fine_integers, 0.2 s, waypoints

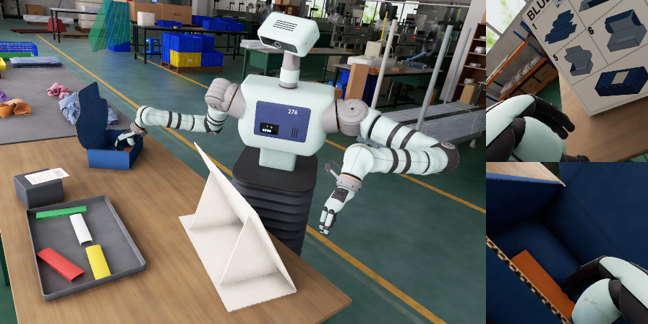R 1 -663 820, -1 0 -100, 25 -97 0, 35, tips 13 15 104, 18 62 105, 4 62 105. L 461 192 942, 0 0 -100, -93 38 0, 32, tips 12 -17 104, 18 -61 105, 4 -62 105. Base. Camera 1299 93 1462, -90 -16 -40, -22 97 10
91,-66259,81997,31160,3919,-125,3481,1284,1459,10431,1760,6185,10508,382,6215,10508,46089,19221,94174,-17542,26034,-9,3190,1245,-1708,10432,1752,-6144,10482,364,-6172,10493,0,0,0

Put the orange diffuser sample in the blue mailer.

57,-66260,81653,31154,3913,-130,2013,1378,3115,10114,1700,5141,10302,360,5600,10355,46092,19211,94165,-17537,26026,-21,3179,1261,-1732,10436,1747,-6170,10476,368,-6178,10489,-3,-1,1
